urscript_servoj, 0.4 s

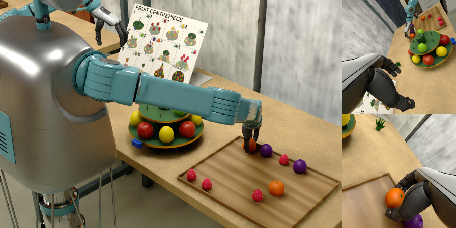R joints 73 49 -101 70 84 -23 3, 570 -330 890, 0 0 -100, 93 37 0, 51, tips 15 14 124, 21 80 125, 4 80 125. L joints 62 57 -42 108 90 -78 -16, 459 237 1142, 0 0 -100, -53 85 -1, 70, tips 15 -4 125, 21 -89 125, 4 -90 126. Torso joints 405. Base. Camera -697 -1176 1897, 62 60 -51, 69 -73 -2
servoj([1.2791, 0.8608, -1.7701, 1.2211, 1.4686, -0.4064, 0.0439]) # right
rq_move(119) # right
set_thumb([0.015, 0.014, 0.124]) # right
set_index([0.021, 0.080, 0.125]) # right
set_middle([0.004, 0.080, 0.125]) # right
servoj([1.0780, 0.9985, -0.7347, 1.8861, 1.5657, -1.3621, -0.2711]) # left
rq_move(68) # left
set_thumb([0.015, -0.004, 0.125]) # left
set_index([0.021, -0.089, 0.125]) # left
set_middle([0.004, -0.090, 0.126]) # left
set_torso([0.405])
set_base([0.000, 0.000, 0.0000])

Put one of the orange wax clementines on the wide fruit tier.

servoj([1.2786, 0.8597, -1.7707, 1.2194, 1.4709, -0.4098, 0.0423]) # right
rq_move(154) # right
set_thumb([0.015, 0.020, 0.124]) # right
set_index([0.021, 0.072, 0.125]) # right
set_middle([0.004, 0.072, 0.125]) # right
set_index([0.021, -0.088, 0.125]) # left
set_middle([0.004, -0.089, 0.126]) # left
set_base([0.000, 0.000, -0.0001])
